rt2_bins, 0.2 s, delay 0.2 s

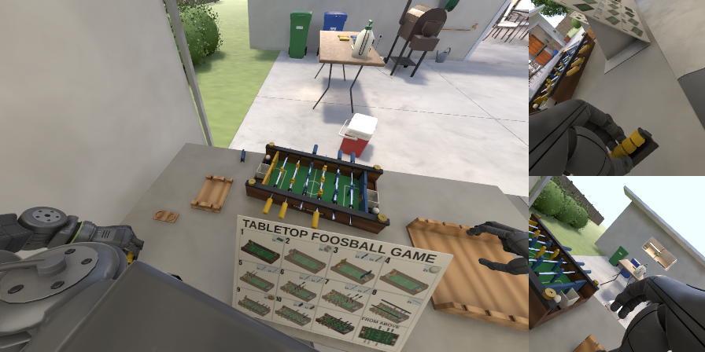R 426 -361 218, 38 14 -91, 86 31 41, 46, tips 13 10 104, 20 68 105, 5 69 105, -8 34 55, -18 32 50. L 147 454 77, 0 0 -100, -56 83 0, 9, tips 13 -29 104, 20 -50 105, 5 -50 105, -8 -36 47, -18 -35 42. Base. Camera 124 29 609, 62 24 -75, 36 -93 0

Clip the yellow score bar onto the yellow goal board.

0 127 127 128 128 128 128 109 128 128 128 128 128 128 128 128 128 128 128 128 128 128 128 127 127 129 128 128 128 255 128 127 128 128 128 128 128 129 128 128 128 128 128 128 128 130 131 125
